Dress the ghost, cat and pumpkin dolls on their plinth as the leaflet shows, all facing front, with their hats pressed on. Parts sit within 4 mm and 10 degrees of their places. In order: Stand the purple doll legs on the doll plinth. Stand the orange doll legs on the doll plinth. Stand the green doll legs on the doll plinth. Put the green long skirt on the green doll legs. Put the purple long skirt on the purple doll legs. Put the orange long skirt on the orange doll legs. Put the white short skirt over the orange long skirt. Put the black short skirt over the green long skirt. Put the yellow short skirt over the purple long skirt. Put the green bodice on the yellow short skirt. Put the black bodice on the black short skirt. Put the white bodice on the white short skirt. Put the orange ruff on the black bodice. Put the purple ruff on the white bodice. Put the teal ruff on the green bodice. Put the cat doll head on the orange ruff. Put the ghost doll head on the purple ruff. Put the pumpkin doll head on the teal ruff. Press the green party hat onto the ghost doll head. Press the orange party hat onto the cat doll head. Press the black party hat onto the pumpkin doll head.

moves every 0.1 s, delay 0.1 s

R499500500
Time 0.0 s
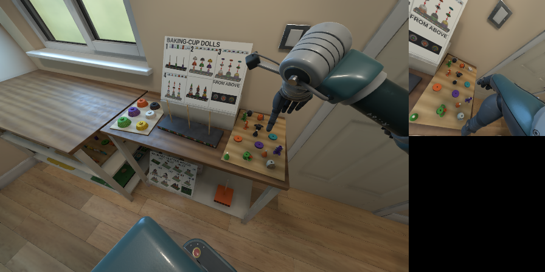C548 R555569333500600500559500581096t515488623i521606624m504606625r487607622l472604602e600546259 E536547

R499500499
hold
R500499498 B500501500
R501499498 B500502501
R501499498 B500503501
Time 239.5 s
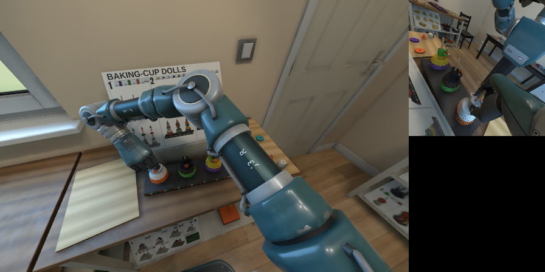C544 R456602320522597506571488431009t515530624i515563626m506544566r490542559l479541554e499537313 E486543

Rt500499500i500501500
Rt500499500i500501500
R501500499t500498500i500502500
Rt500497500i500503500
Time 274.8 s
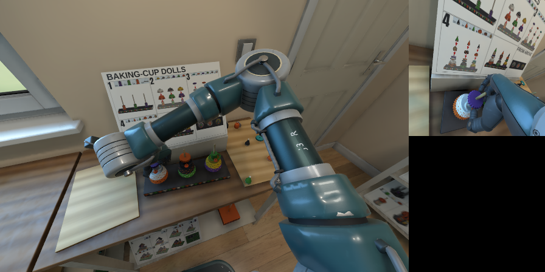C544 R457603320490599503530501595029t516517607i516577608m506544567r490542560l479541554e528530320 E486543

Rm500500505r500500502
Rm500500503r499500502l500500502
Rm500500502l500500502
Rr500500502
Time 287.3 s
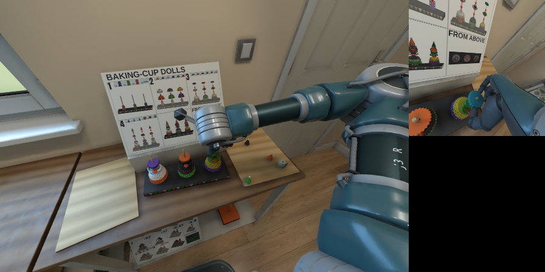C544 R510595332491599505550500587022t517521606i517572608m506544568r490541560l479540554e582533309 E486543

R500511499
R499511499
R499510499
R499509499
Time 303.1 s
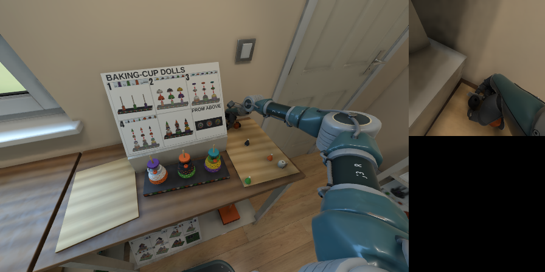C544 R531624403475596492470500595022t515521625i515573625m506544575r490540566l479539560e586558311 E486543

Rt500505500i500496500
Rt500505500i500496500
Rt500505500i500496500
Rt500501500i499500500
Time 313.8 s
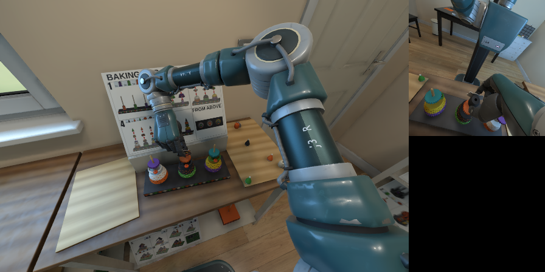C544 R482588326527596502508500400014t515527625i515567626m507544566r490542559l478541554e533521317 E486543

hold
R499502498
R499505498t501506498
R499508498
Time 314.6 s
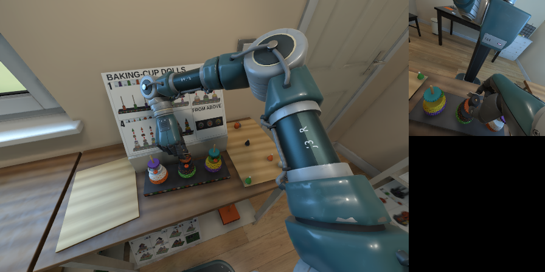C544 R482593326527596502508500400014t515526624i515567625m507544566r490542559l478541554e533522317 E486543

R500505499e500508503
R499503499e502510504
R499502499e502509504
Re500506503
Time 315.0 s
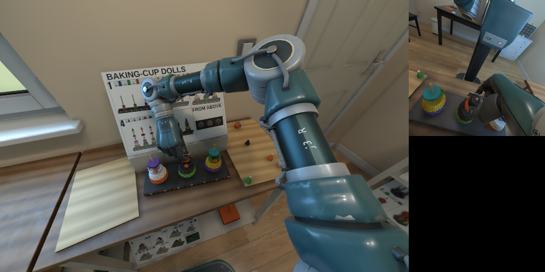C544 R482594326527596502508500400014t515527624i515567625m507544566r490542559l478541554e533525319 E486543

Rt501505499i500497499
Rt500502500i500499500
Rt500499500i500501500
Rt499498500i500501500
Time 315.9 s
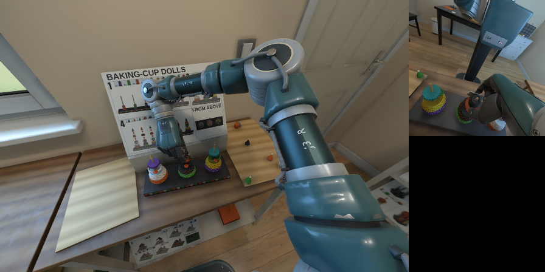C544 R482595326527596502508500400020t515523624i515571625m507544567r490542559l478541554e533526319 E486543

Rm500500505r500500502l501499503
Rm500500503r500500502l501499502
Rm500500502r500500502l500500502
Rr500500502l500500502
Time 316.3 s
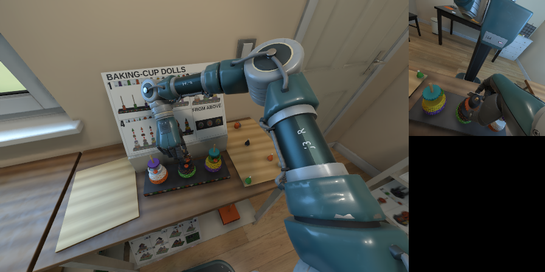C544 R482595326527596502508500400025t515519624i515574626m507544573r490542563l479539558e533526319 E486543

hold
Rr500499501
Rr500499501
hold
R500499499r500499501
R500494499
R500487498
R502476498
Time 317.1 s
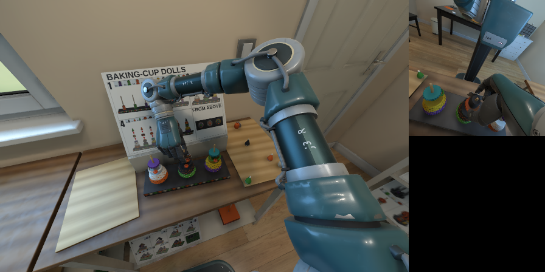C544 R482594326527596502508500400025t515519624i515574626m507544574r490540566l478539560e534526319 E486543

R507469499500501500500
R524473502500503501500
R542483505500506503500
R552492508501510504500
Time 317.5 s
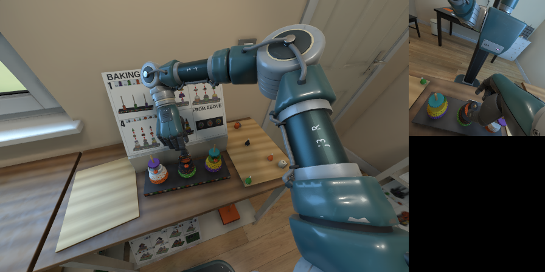C544 R487583326527596502506500400025t515519624i515575626m507544574r490540566l478539560e540521317 E486543

R553497508501513503500t500499500e555499490
R552500507500515503500e553502487
R550502507500516503500
R551503507501516503500
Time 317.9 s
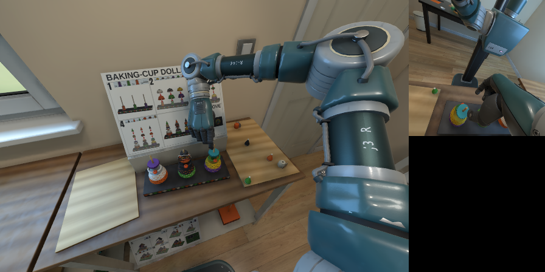C544 R509581330521598498488501401026t515519624i515574626m507544574r490540566l478539560e563520312 E486543

R550503507501516503500
R550505505501517503500
R549508503501517503500e543515476
R549511502501517502500e542521475
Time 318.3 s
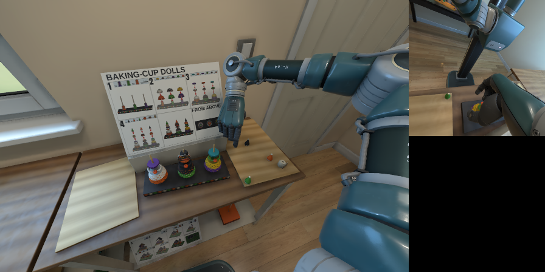C544 R530583333515599495464501407026t515518624i515574626m507544574r490540566l478539560e585525304 E486543

R549513502502517502500e540528475
R549515502502517502500
R548516501502517502500
R547518502502517501500e527530474
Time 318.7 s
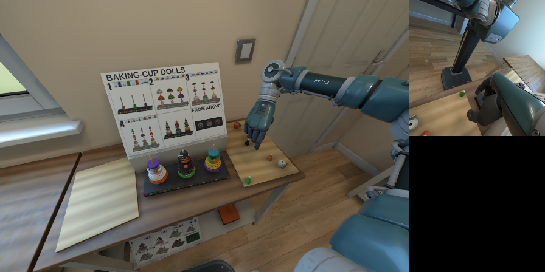C544 R551589334509599494441500419026t515518624i515575626m507544574r490540566l478539560e602536293 E486543

R545520503501517501500
R542522503501515501500
R539522503501513500500
R533523501501512500500
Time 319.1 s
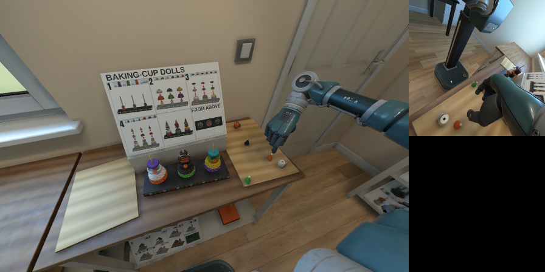C544 R571598336505600494423500436026t515518624i515575626m507544574r490540566l478539560e611547282 E486543

R526524500501511500500
R517525499501508499500
R508524499501505499500
R502520499500503500500
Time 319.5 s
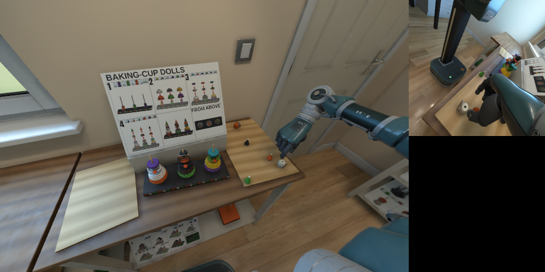C544 R582608337504600494414500449026t515518624i515575626m507544574r490540566l478539560e615552277 E486543

R500516499e500507501
R499511499
R499507498
hold
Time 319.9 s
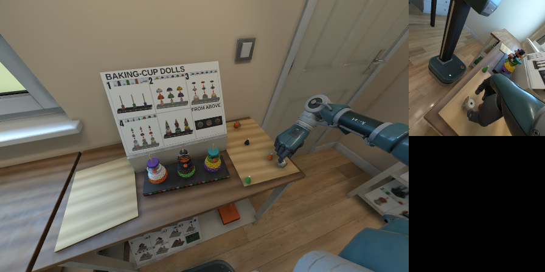C544 R583615337504600494413500451026t515518624i515575626m507544574r490540566l478539560e615554277 E486543

hold
R500500499
hold
hold
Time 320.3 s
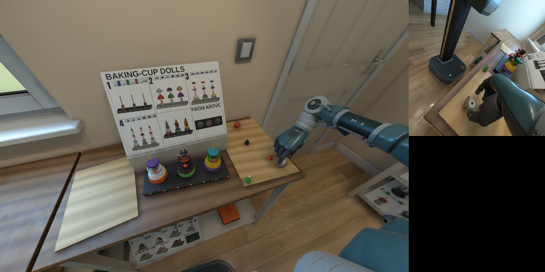C544 R583616337504600494413500451026t515518624i515575626m507544574r490540566l478539560e615554277 E486543

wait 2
R499502500
R499505501
R499507501
R499507500
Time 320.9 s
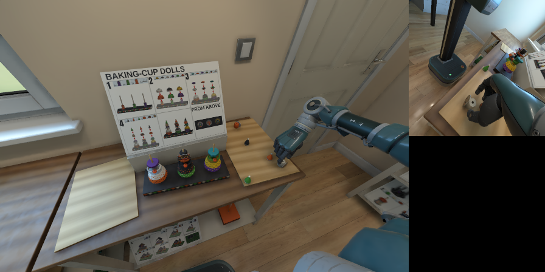C544 R583617337504600494413500451026t515518624i515575626m507544574r490540566l478539560e615554278 E486543

R499508500
R499508499
R499507499
R499505499
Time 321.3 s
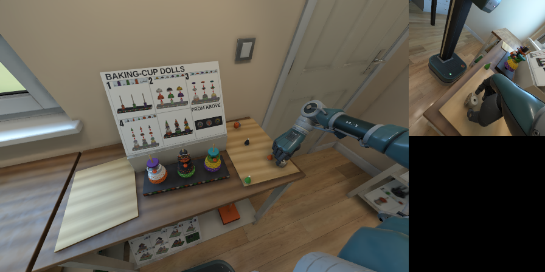C544 R583621338504600494413500451026t515518624i515575626m507544574r490540566l478539560e614554279 E486543

R499503499
hold
hold
Rt500503500i500497500
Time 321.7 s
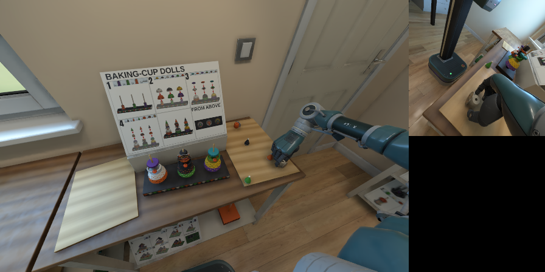C544 R583623338504600494413500451026t515518624i515575626m507544574r490540566l478539560e614554279 E486543

Rt500505500i500495500
Rt500505500i500495500
Rt500504500i500495500
Rt500504500i500495500
Rt500504500i500495500
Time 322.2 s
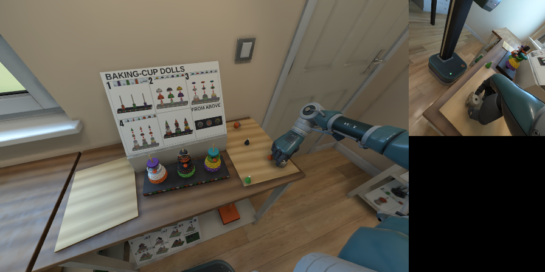C544 R583623338504600494413500451018t515524624i515569626m507544574r490540566l478539560e614554279 E486543

Rt500504500i500494500
Rt500501499i500497499
Rt500504499i501495498m500500498r500500498l501500498
Rt500505499m500500497r500500497
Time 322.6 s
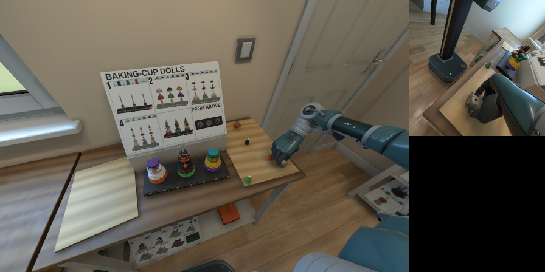C544 R583623338504600494413500451014t515525625i515565626m507544574r490540566l478539560e614554279 E486543

Rt500507499i500495499m500500497r500500497l501500497
Rm500500497r500500497
Rm500500497l500500498
Ri501494499m500500497r500501498l500501498
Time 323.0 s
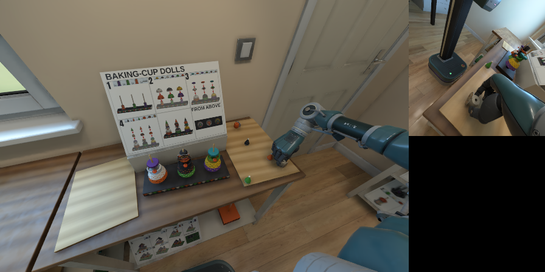C544 R583623338504600494413500451013t515526624i515565625m507544571r490540562l479539557e614554279 E486543

Rm500500497r500501498
Rl500501498
Rr500501499
R499498499
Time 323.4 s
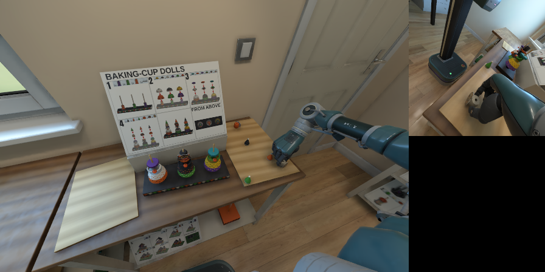C544 R583623338504600494413500451013t515526624i515565626m507544567r490541560l479541554e614554279 E486543

R500495499
R500490499
R500482498
R498475498
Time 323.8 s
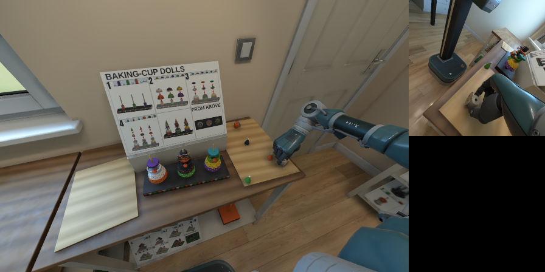C544 R583620338504600494413500451013t515526624i515565626m507544567r490542559l479541554e614554279 E486543

R494468498500501500500
R487462498500502500500
R475461495500503499500
R463464492500503499500
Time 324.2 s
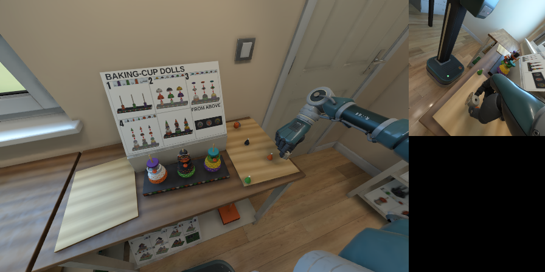C544 R579606337503600494412500453013t515526624i515565626m507544567r490542559l479541554e615553277 E486543

R456467493500503500500
R453469495499504500500
R451472496499504500500e493486512
R449475496500504501500e491484514
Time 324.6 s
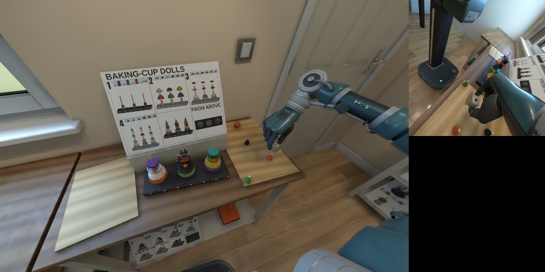C544 R561592335504600493409501458013t515526624i515565626m507544567r490542559l479541554e614550279 E486543

R448476496500503501500
R449478496500503500500
R448479497500503500500
R447482496500504501500
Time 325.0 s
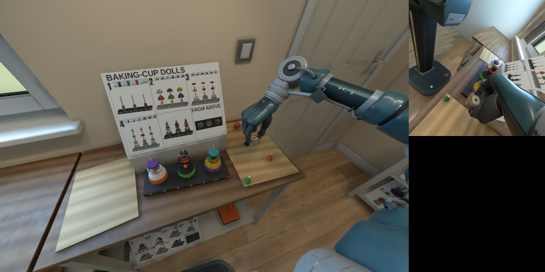C544 R539583334504600493408501462013t515526624i515565626m507544567r490542559l479541554e609544286 E486543

R447488494500504501500e481483519
R447495492500503500500
R445498491500503500500
R444499490500503501500
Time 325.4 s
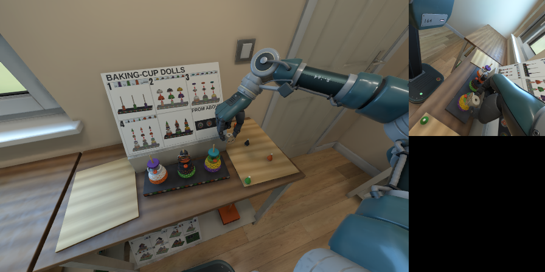C544 R517579331504600492406502466013t515526624i515565626m507544567r490542559l479541554e600536295 E486543

R444500489500504501500
R445500489500504501500e469484519
R445500489500503501500
R445499489500503501500
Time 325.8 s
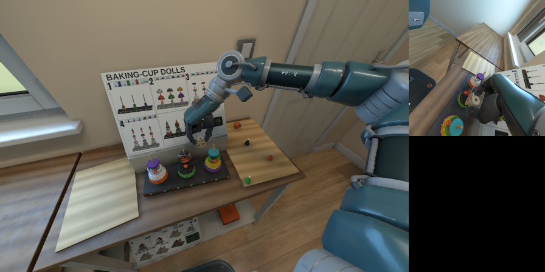C544 R493579327504600491404501471013t515526624i515565626m507544567r490542559l479541554e588530304 E486543

R447501491500503500500
R450502492501503500500
R455503492
R461503492500502501500
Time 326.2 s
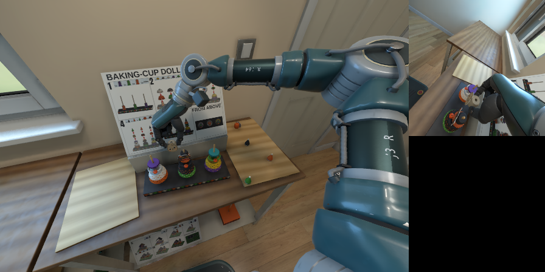C544 R471579323504600491403501475013t515526624i515565626m507544567r490542559l479541554e571524311 E486543

R467503493500502501500
R472503493
R478503494
R483505495
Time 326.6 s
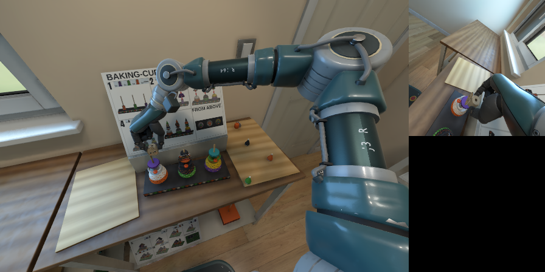C544 R458581321503600491403501476013t515526624i515565626m507544567r490542559l479541554e559521315 E486543

R491506497500501500500
R497507499
hold
R500501499501500501500
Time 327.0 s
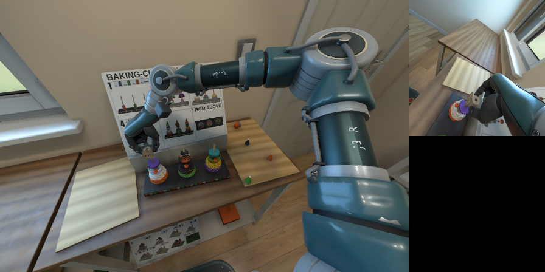C544 R455583320503600491403501477013t515526624i515565626m507544567r490542559l479541554e555522316 E486543

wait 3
R499500499
hold
hold
R499501499499500499500
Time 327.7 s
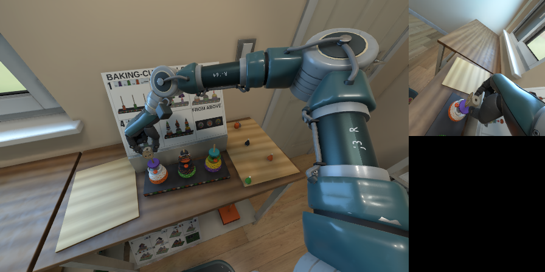C544 R455583320502600492403500477013t515526624i515565626m507544567r490542559l479541554e555522316 E486543

R499502500
R499503500499500500500
R499503500
R499504499
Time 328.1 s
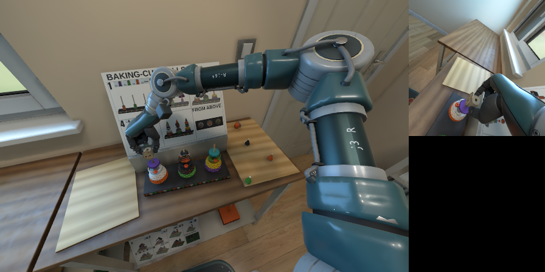C544 R455584320503599490403500477013t515526624i515565626m507544567r490542559l479541554e555523316 E486543

R500505499
R500505498
R500505499
R499505499
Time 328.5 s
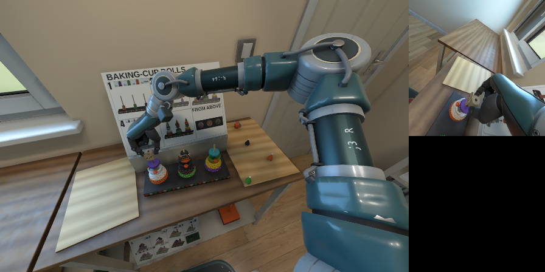C544 R455586320503599490403500477013t515526624i515565626m507544567r490542559l479541554e555523317 E486543

R499504499
hold
R500501499
hold
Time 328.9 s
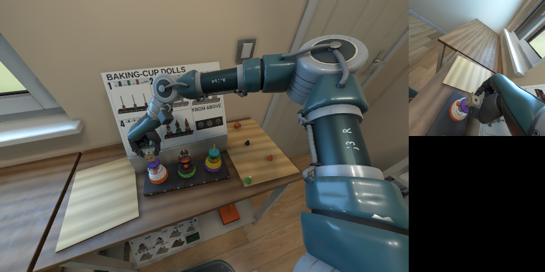C544 R455588321502599490403500477013t515526624i515565626m507544567r490542559l479541554e555524317 E486543

hold
hold
R499502498
R499505498
R499509498
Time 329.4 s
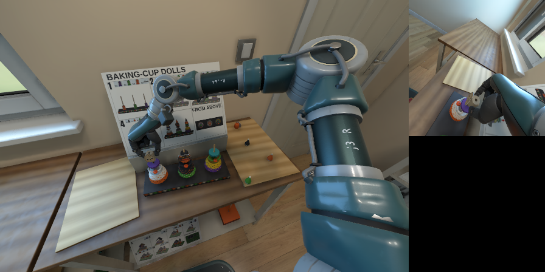C544 R455589321502599490403500477013t515526624i515565626m507544567r490542559l479541554e555524317 E486543

R499510499
R499509499
R499508499
R499507498
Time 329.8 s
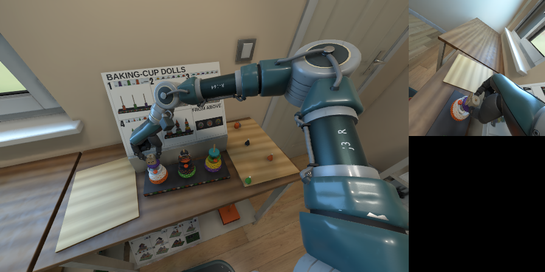C544 R455593321502599490403500477013t515526624i515565626m507544567r490542559l479541554e554526318 E486543

R499505498
R499503499
hold
R499502499
R500502499t501504499i501495499
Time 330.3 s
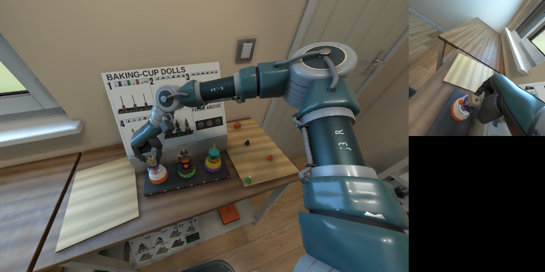C544 R454594321502599490403500477013t515526624i515565626m507544567r490542559l479541554e554527318 E486543

Rt500501500i500499500
Rt500499500i500501500
Rt500499500i500501500
Rt500498500i500502500
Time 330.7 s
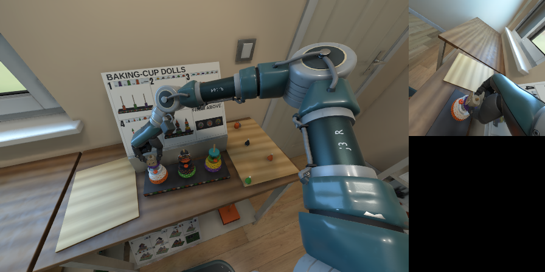C544 R455595321503599490403500477015t515525624i515566626m507544567r490542559l479541554e554527318 E486543

Rt500498500i500503500
Rt500495500i500507500m500500501r500500501l500500501
Rt500494500i500508500m500499503r500499503l500500502
Rt500496500m500500506r500498503l500500503
Ri500502500r500498503l500500502
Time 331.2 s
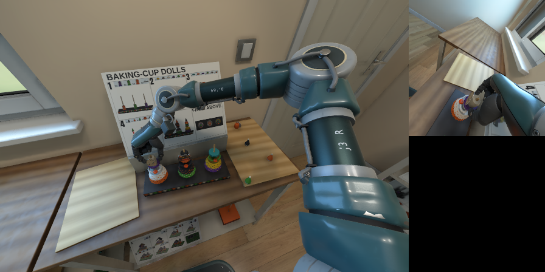C544 R455595321503599490403500477023t515520624i515573626m507543568r490541561l478541555e554527318 E486543

Rm499500504r500500502l500500502
Rr500500502
R499500499r500500502l500500501
Rr500500502l500499501
Rl501499502
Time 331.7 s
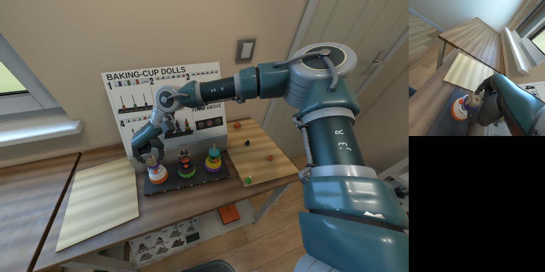C544 R455595321502599490403500477026t515519624i515575626m506543574r490540565l478540558e554527318 E486543

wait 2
R499494499
R500486499
R502474499
R508467501
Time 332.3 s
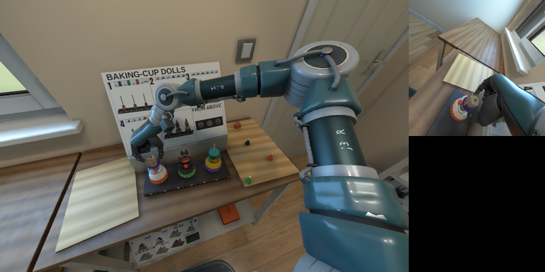C544 R455592321502599490403500477026t515519624i515575626m506543574r490540566l479539560e554526318 E486543

R524472505501502500500
R541484508501504500500
R549493509501506500500
R550497510501507500500
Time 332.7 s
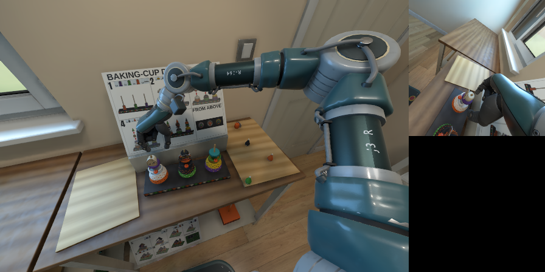C544 R465582323502600491402500480026t515519624i515575626m506543574r490540566l479539560e565522313 E486543

R550499511500507500500
R551500511500507500500
R552500511500507499500
R553500512500507499500
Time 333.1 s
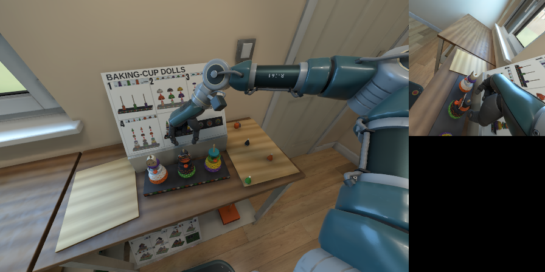C544 R486581328500600492400499491026t515519624i515575626m506543574r490540566l479539560e585526305 E486543

R552501512500508499500e535514474
R551500513500508499500
R550499514500507499500
R549500517500508499500
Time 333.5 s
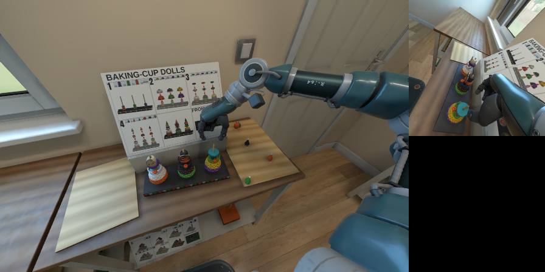C544 R509581334499600492400499503026t515519624i515575626m506543574r490540566l479539560e600533294 E486543

R545504524500511499500
R539509532500513499500
R535512536501514499500
R533512537501514499500e503504497
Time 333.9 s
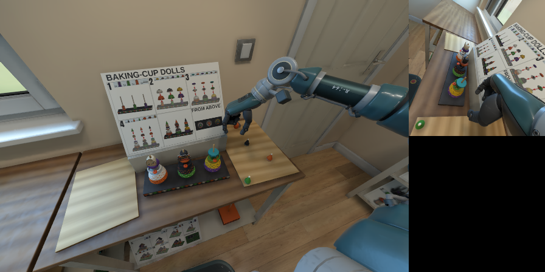C544 R528583345498600491402500518026t515519624i515575626m506543574r490540566l479539560e607540287 E486543

R533511537501515500500e500502500
R532511539501515500500
R526514542502515499500
R517516545502516499500
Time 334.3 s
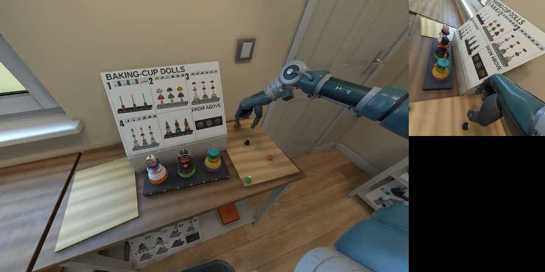C544 R543588361496600492408500539026t515519624i515575626m506543574r490540566l479539560e607541287 E486543

R508518547501516499500
R501519548501516499500
R496519547502516499500
R494519544502516499500
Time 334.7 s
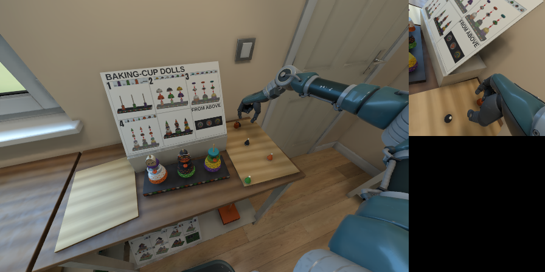C544 R548596382496600494419500559026t515519624i515575626m506543574r490540566l479539560e600540296 E486543

R493519538502514499500
R493521531501511499500
R494522523501508500500
R495522515501506500500
